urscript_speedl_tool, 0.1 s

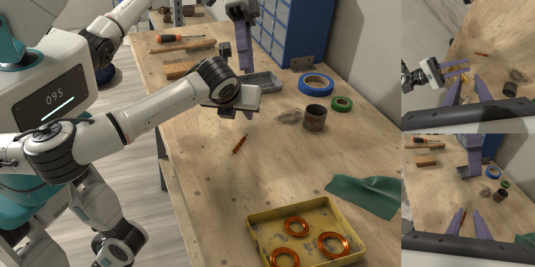R 94 555 752, 27 76 60, 95 -9 -32, 32. L 109 467 826, 9 73 -68, 34 62 71, 38. Camera 678, -1 63 77, 100 1 0

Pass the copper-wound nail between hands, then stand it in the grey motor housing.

speedl(in_tool([-0.105, -0.016, 0.133, -0.08, -0.36, 0.45]), a=5) # right
rq_move(189) # right
speedl(in_tool([0.000, 0.000, 0.000, 0.00, 0.00, 0.00]), a=5) # left
rq_move(179) # left
